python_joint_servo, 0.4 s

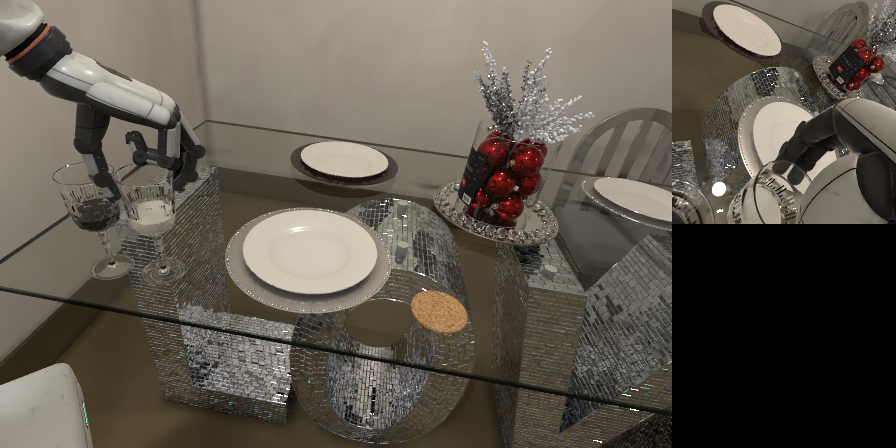R joints -57 -27 129 -56 72 50, 348 263 968, 0 0 -100, 100 0 0, 66, tips 22 20 176, 33 107 178, 9 108 178, -14 57 87, -30 57 78. Torso joints 351. Camera 260 -301 1251, 53 64 -55, 80 -59 9
arm.servo_j([-1.002, -0.465, 2.245, -0.969, 1.253, 0.877])
arm.gripper.move(0.066)
arm.move_thumb(0.022, 0.020, 0.176)
arm.move_index(0.033, 0.107, 0.178)
arm.move_middle(0.009, 0.108, 0.178)
arm.move_ring(-0.014, 0.057, 0.087)
arm.move_little(-0.030, 0.057, 0.078)
torso.move(0.351)

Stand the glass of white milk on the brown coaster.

arm.servo_j([-1.001, -0.470, 2.220, -0.970, 1.284, 0.846])
arm.gripper.move(0.051)
arm.move_thumb(0.023, 0.038, 0.174)
arm.move_index(0.033, 0.098, 0.177)
arm.move_middle(0.008, 0.098, 0.176)
arm.move_ring(-0.015, 0.058, 0.082)
arm.move_little(-0.030, 0.058, 0.074)
